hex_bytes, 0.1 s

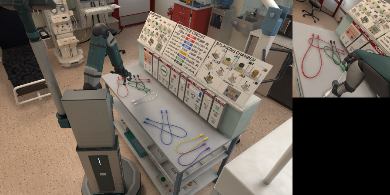R -161 951 1343, -2 100 2, 49 -1 87, 39, tips 15 9 115, 15 84 116, 6 44 74. Base. Camera 1978, 0 64 77, 100 0 0

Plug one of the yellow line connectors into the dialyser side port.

7118A38077F48218C4969800800800800800800800800800800800800
